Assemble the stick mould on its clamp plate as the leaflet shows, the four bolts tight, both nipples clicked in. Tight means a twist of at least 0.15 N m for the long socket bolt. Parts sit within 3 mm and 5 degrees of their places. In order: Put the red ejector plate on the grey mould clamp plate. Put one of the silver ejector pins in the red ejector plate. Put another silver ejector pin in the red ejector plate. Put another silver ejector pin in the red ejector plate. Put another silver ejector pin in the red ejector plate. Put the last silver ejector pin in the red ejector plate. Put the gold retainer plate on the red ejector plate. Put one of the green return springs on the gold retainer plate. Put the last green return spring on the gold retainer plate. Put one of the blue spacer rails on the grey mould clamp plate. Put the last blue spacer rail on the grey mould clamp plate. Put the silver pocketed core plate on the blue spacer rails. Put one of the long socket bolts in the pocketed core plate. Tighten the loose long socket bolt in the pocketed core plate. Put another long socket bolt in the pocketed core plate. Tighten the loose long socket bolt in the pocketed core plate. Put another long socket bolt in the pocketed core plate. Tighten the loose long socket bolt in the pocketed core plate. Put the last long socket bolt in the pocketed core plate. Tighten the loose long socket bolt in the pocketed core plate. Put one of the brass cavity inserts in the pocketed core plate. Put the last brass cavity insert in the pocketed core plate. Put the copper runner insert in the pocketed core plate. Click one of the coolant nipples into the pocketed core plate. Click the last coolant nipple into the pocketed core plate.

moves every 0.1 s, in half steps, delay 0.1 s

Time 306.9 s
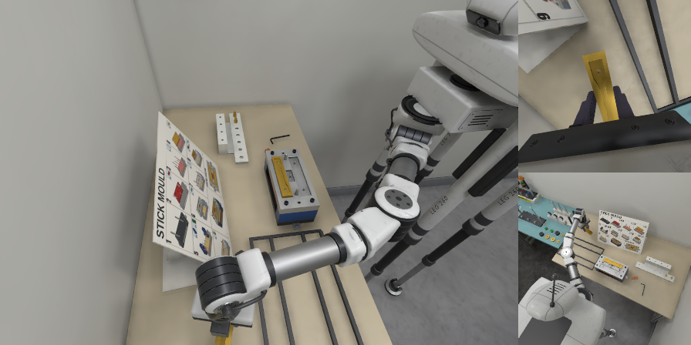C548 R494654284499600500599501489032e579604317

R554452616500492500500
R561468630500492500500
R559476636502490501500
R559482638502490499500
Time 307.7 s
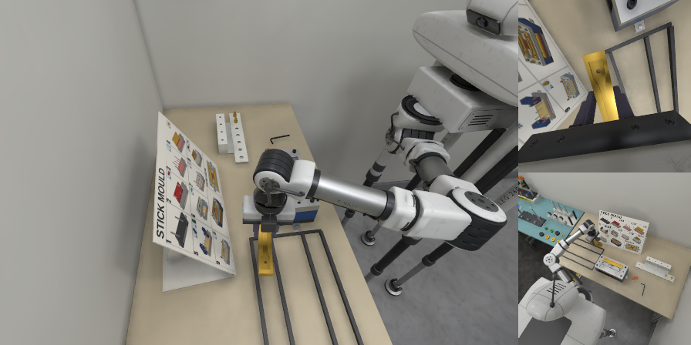C548 R516644333499600499600501502032e605594311

R561482636502490499500
R560482634500490500500
R558482633500490500500
R557484629502492501500
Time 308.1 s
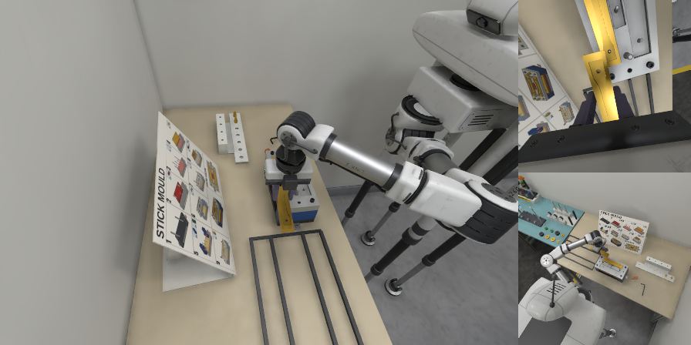C548 R528641360499600499600501509032e605589312

R554490624502492499500e466486512
R549498610501492498500e450506509
R539508595500494500500
R528520565500496500500
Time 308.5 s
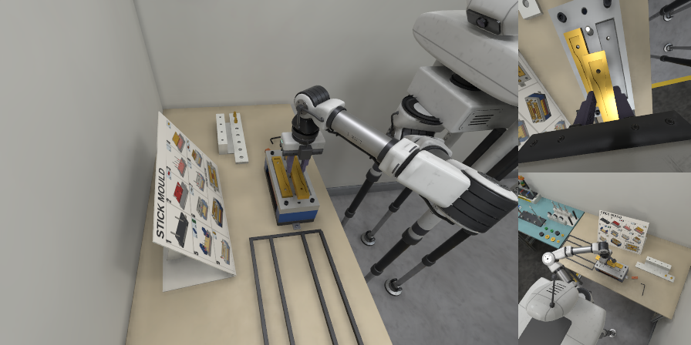C548 R539640383499600499599501514032e597587315

R518528540
R510528517
R503520505
R500510500500498500500
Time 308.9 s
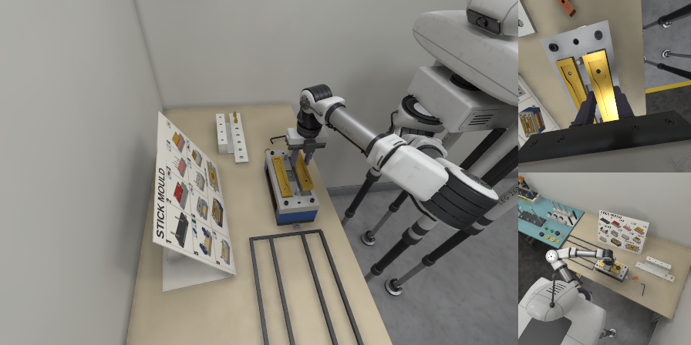C548 R542646390499600500599501515032e594588315

R500502500
hold
hold
R500504500
